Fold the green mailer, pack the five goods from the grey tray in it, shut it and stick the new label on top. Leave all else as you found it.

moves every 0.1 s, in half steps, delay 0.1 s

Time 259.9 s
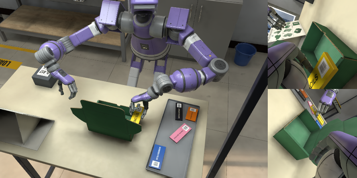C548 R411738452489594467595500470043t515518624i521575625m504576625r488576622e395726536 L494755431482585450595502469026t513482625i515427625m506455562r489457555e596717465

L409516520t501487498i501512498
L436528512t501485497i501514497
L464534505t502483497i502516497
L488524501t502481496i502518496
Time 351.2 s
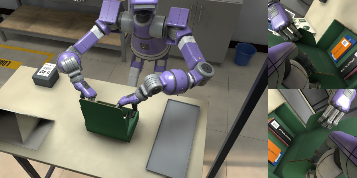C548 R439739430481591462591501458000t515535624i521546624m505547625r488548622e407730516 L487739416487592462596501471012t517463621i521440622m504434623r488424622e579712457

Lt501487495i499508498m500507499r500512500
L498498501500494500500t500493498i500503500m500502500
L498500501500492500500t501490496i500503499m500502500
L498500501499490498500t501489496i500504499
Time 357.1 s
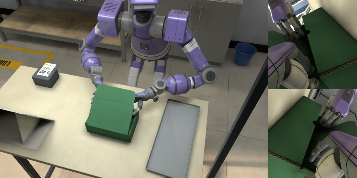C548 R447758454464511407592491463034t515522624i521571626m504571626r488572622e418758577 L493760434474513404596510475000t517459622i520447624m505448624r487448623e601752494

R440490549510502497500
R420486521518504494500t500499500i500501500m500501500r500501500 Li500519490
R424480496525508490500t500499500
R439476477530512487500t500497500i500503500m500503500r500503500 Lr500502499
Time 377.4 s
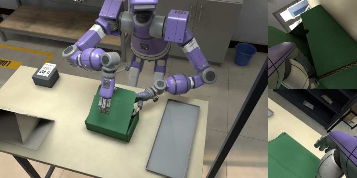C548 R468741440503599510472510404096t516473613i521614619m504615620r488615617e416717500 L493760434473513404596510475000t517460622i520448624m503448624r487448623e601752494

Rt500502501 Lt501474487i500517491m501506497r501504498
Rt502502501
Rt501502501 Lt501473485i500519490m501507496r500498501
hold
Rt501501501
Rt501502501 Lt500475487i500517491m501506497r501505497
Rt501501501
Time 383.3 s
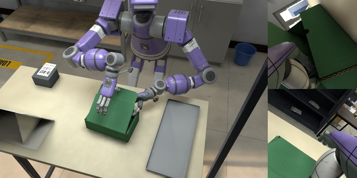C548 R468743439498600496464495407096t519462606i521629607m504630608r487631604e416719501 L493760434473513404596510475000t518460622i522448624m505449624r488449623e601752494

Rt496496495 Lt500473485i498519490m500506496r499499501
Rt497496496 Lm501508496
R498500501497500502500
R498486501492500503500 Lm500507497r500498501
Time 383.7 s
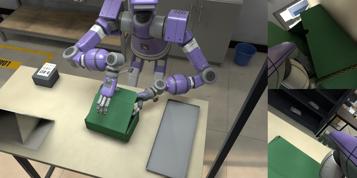C548 R468743439498600495463495407096t514463605i521629607m504630608r487631604e416719501 L493760434473513404596510475000t517460622i521447624m505448624r487448623e601752494

R500470503485500507500t498496497 Lt500474487i498518491m499505498r501503498
R502456506475500510500t499497497
R505452514467500513500 Lt501473486i498519490m500508496r500499500
R508454519464500515500e493482501
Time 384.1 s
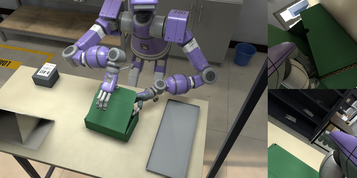C548 R468736440493598483464481409096t514463605i521629607m504630608r487631604e415717501 L493760434473513404596510475000t517460622i521448624m504448624r487448623e601752494

R511460524464500515500t500497498e494484499 Lm501508495r500500501
R512472529465500514500e497492500 Lt500474487i499517491m500506497r501507497
R512484529469500512500t501498499 Lm500506497r501506497
R509494521475500510500t501500501 Lt501473485i499518490m500508495r499498500
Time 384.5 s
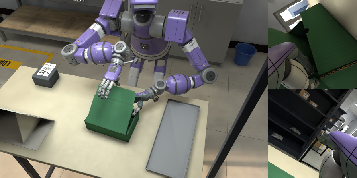C548 R470728444483589459467455417096t514463605i521629607m504630608r487631604e415715501 L493760434473513404596510475000t516460622i520448624m504448624r487449623e601752494

R505500514481500508500
Rt501501501 Lm501509495r500499501
Lt501474487i499517492m501507497r502507497
hold
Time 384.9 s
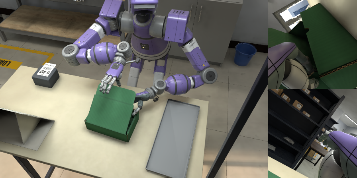C548 R471728446480583449469445423096t515463606i521629607m504630608r487631604e415716501 L493759434473513404596510475000t516460622i521448624m504448624r487447624e601752494

Lt502473486i499518491m501509495r500499500
hold
R499500498503500500500
R498500494512500496500 Lt502474487i499517491m500506497r501507496
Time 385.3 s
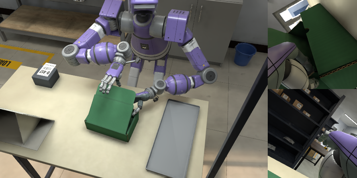C548 R471728446480584449469445422096t515464606i521629607m504630608r487631604e415716501 L493759434473513404596510475000t516460622i521448624m505448624r487447623e601752494

R496498488521500491500
R491502482529500488500 Lt502473486i498518491m500508496r500501500
R491506479531500488500
R491514479530500487500e499494498
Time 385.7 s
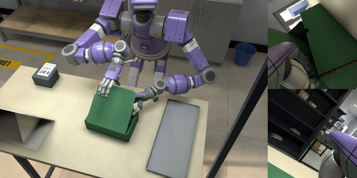C548 R470728444485592463466460415096t515464606i521629607m504630608r487631604e415715501 L493760434473513404596510475000t516460622i521448624m505448624r487448623e601752494

R494520482529500488500
R493524485523500490500
R495522491515500493500 Lt503472485i497518490m500508495r500500501
R498514494508500497500
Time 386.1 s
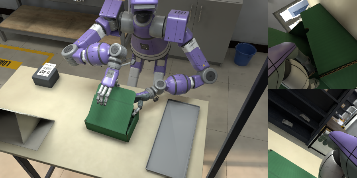C548 R469733441492598481464480409096t515463606i521629607m504630608r487631604e415715500 L493760434473513404596510475000t517460622i522448624m505448624r487448623e601752494

R499506498 Lr500499500
Lr500497500
hold
Lt501481491i498512494m499504498r501504498
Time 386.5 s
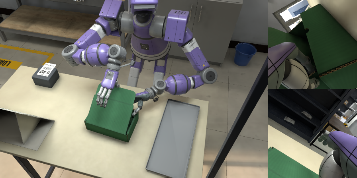C548 R469734441493598483464482409096t515463606i521629607m504630608r487631604e415716500 L493760434473513404596510475000t517460622i522448624m506448624r487445624e601752494

Lt500494498i499504498m500501499r500503499
Rt500501501 Lt500501500i500499500m500499500r500501500
Lt500501500r500498501
Lt500501500i501498500m500498500r500497500
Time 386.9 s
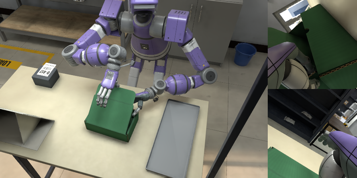C548 R469734441493598483464482409096t515463606i521629607m504630608r487631604e415716500 L493760435474513404596510475001t517463623i522447624m506446624r487447623e601752494

Lt500501500i500498500m501497500r500496500
Lt500506500i500493500m501492500r500492499
Lt499514501i500486501m500487501r501486499
Rt501501502 Lt498519501i500484501m499486501r500482499
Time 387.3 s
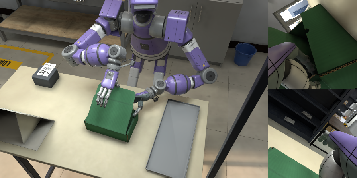C548 R469734441493598483464482409096t515463606i521629607m504630608r487631604e415716500 L493760434474513404596510475011t517468623i522442624m506441624r487440623e601752494

Lt498517500i499488501m498489501r500488499
Lt499505500
Lt500498500m499497500
L502500503t500495501i500499500
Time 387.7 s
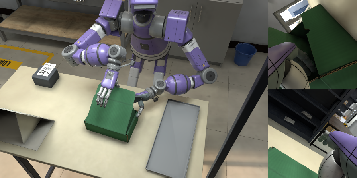C548 R469734441493598483464482409096t515464607i521629607m504630608r487631604e415716500 L493760435473513404596510475041t515484624i521428625m504428625r487426622e601752494

Rt500501500 L509496521
L521492540r500501500
L540490552
L558488549502500499500t500499500
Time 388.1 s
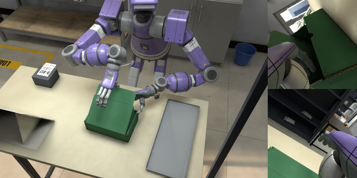C548 R469734441493598483464482409096t515463606i521629607m504630608r487631604e415716500 L496758440473513404596510475038t515480625i521427625m504427625r487426622e603752497

L575488512504500499500i500501500m500501500r500501500
L578488470509502498500t500503500i500497500m500497500r500497500
L565490437518504494500
L544490423527506489500
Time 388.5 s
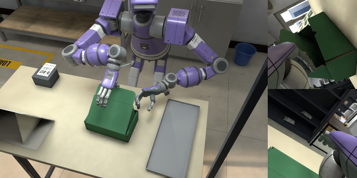C548 R469734441493598483464482409096t515464606i521629607m504630608r487631604e415716501 L511756440472518406596510474040t515480625i521426625m504426625r487425622e616742503

L523488422530506490500t500507500i500493500m500493500r500493500
L510490429530506490500t500502500i500497500m500497500r500497500
L502494440530506490500t500504500i500496500m500496500r500496500e487434441
L499496443528506491500t500508500i500493500m500493500r500493500
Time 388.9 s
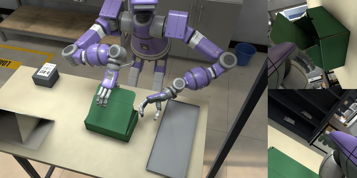C548 R469734441493598483463482409096t515463606i521629607m504630608r487631604e415716500 L515755426471539413596508472050t515485625i521420625m504420625r487420622e619724490

L494498446528506494500t500501500i500499500m500499500r500499500
L496498455524504494500t500505500i500496500m500496500r500496500e476440453
L497498467518502494500t500508500i500492500m500492500r500492500e477452464
L494502476516502495500t500514500i500486500m500486500r500486500e478456469
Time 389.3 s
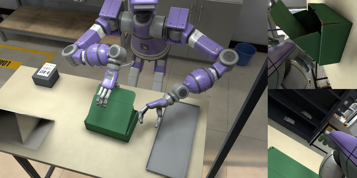C548 R469734441493598483463482409096t515463606i521629607m504630608r487631604e415716500 L514756416470555422595509470059t515490625i521416625m504416625r487415622e615711479

L496502475515502496500t500515500i500487500m500485500r500485500e477452470
L498504474514502495500i500491500e475454471
L498502468514502495500t500502500i500498500m500498500r500498500e472464474
L496506455521504491500t500504499i500496500m500495500r500496500e466502473
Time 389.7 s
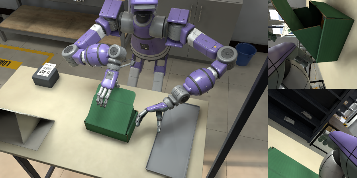C548 R469734441493598483463482409096t515463606i521629607m504630608r487631604e415716500 L514757411471563428595508469092t515507625i521400625m504400626r487399622e610702473

L489508440531506491500m500496500e452526464
L478520436537508489500t500509497i500491497m500491498r500491498
L470522432537508489500t500504499i499498500m500498500r500498500
L461530437535508490500t500506497i500494497m500495498r500494498
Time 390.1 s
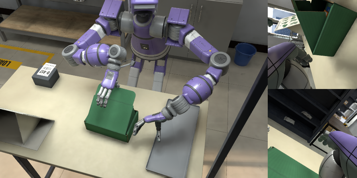C548 R469734441493598483463482409096t515463606i521629607m504630608r487631604e415716500 L511760399473579444594508466096t515512623i521394624m504393625r487393621e600704465

L451542440534506489500t500503499i500497499r500497499
L437548458527504489500t500508495i500492495m500492495r500492495
L424548478521502491500t500510494i500488492m500489493r501493495
L418540508514502495500t502515491i500482488m500486490r501485489e402516488
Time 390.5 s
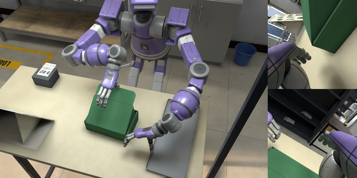C548 R469734441493598483463482409096t515463606i521629607m504630608r487631604e415716500 L497770390477591467593510464096t515521619i521386619m504385620r487386617e568712455

L420530531t499515488i500485488m500486489r500484488e452504497
L443518541t499510492i500491492m500489491
L466512541500498500500t499504495m500494495r500494495
L488508524t500501498
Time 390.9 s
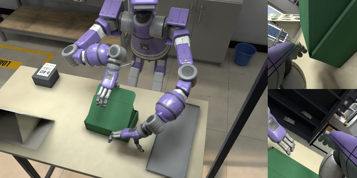C548 R469734441493598483463482409096t515463606i521629607m504630608r487631604e415716500 L485774396478593469593510463096t515535608i521371608m504371609r487370606e562713454

hold
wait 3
Rt500502502
L502500499
hold
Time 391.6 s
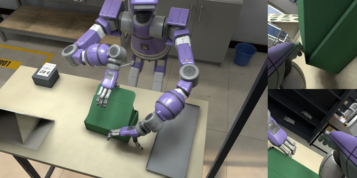C548 R469734441493598483463482409096t515464606i521629607m504630608r487631604e415716500 L485775398478593469593510464096t515536607i521370607m504370608r488369605e564713454

hold
hold
R502506503492498503500
R503510508485498507500
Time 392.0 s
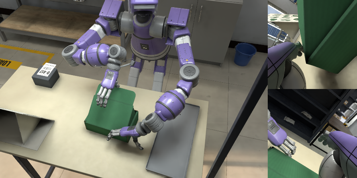C548 R469734441493598483464482409096t515464606i521629607m504630608r487631604e415716500 L485775398478593469593510464096t515536607i521370607m504370608r488369605e564713454

R504516512479498509500
R503520513477500510500
R503522510479500509500
R503524510481500508500t501502501
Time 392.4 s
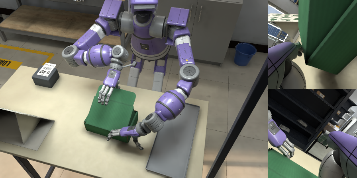C548 R470736443488595470466467412096t515463606i521629607m504630608r487631604e414718502 L485775398478593469593510464096t515536607i520371607m504370608r488369605e564713454

R502528506484500505500e496514511
R501532504485502504500t501502502
R500534500490502503500 L498502501i503499500
R498536497492500503500 Li504498499
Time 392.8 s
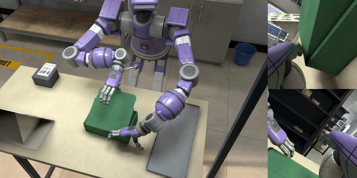C548 R470742445485591461467458415096t514463605i521629607m504630608r487631604e414721504 L485775398478593469593510465096t515536607i518372608m504370608r488369605e564712454

R495536491491500505500t502503503 Li505498499
R493534488490502503500
R495522491491502502500 Li505498499
Rt501502502
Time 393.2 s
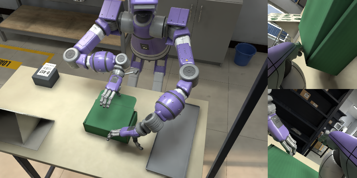C548 R469748443483589457468454417096t515464607i521629607m504630608r487631604e413725506 L485775398478593470593510465096t515536607i521369607m504370608r488369605e563713454

Li503500500
Li503501500
hold
R500506497503500500500t500501501 L500500500497502500500
R502526493510496497500 L500500500490502503500i502501501
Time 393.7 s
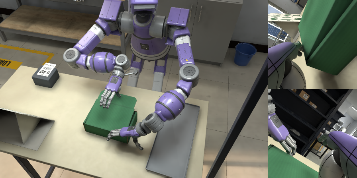C548 R469748443483588456468452418096t516465607i521629607m504630608r487631604e413726507 L485775398478593470593510465096t515536607i522370606m504370608r488369605e563713454

R506548488519494492500t500501500e496504505 L500498497481500505500
R503556488521494491500t500501500 L500498497478500507500
R499552493518498494500t501500500 L500498497478502507500
R496542495510500497500t501500501 L502500499485502504500i501501501
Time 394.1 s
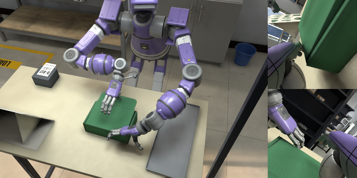C548 R470756442488593466469464412096t515464606i521629607m504630608r487631604e413727507 L484774397475588460593510464096t515536607i522370607m504370608r488369605e568713455

R498532497502500499500
R499518496488500504500t500501501 L500502500497500500500
R498508497478500507500
R499500498469500512500e501512507 Li501502502
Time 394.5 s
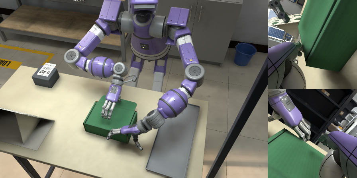C548 R470762441489594468469466411096t516463606i521629607m504630608r487631604e413730509 L484774397473585455592509463096t515536607i522370607m504370608r488369605e570713455

R498494497464500513500e502512506
R498488497460502513500e502514506
R498486497461500512500
R500490497475500510500
